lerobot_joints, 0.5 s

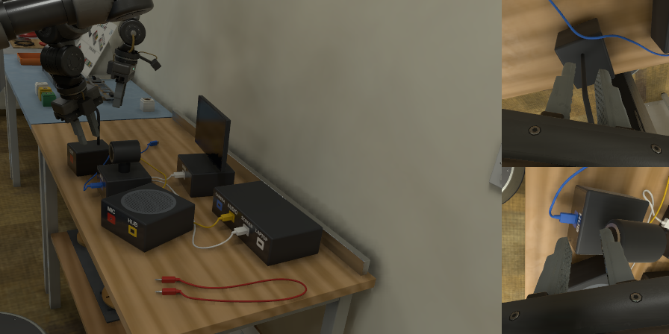R joints 110 -7 -105 134 -69 -16 -81, 348 17 177, 26 19 -95, 72 62 32, 31. L joints 117 33 -118 122 -65 22 -15, 419 223 208, -17 -5 -99, -20 -98 8, 22. Torso joints 728. Base. Camera 412 -1244 635, 26 89 -38, 96 -24 12
{"right_j1.pos": 109.5, "right_j2.pos": -7.0, "right_j3.pos": -104.7, "right_j4.pos": 134.1, "right_j5.pos": -68.9, "right_j6.pos": -15.6, "right_j7.pos": -80.9, "right_grip.pos": 28, "left_j1.pos": 116.8, "left_j2.pos": 33.2, "left_j3.pos": -118.2, "left_j4.pos": 122.0, "left_j5.pos": -65.4, "left_j6.pos": 21.9, "left_j7.pos": -15.3, "left_grip.pos": 20, "t1.pos": 727.7, "forward.pos": 0.0, "left.pos": 0.0, "turn_left.pos": 0.0}

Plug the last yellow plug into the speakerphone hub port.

{"right_j1.pos": 109.8, "right_j2.pos": -1.6, "right_j3.pos": -99.9, "right_j4.pos": 125.6, "right_j5.pos": -64.4, "right_j6.pos": -8.8, "right_j7.pos": -40.6, "right_grip.pos": 28, "left_j1.pos": 117.2, "left_j2.pos": 51.4, "left_j3.pos": -127.7, "left_j4.pos": 125.7, "left_j5.pos": -68.0, "left_j6.pos": 7.5, "left_j7.pos": -55.0, "left_grip.pos": 20, "t1.pos": 729.2, "forward.pos": 0.0, "left.pos": 0.0, "turn_left.pos": 0.0}
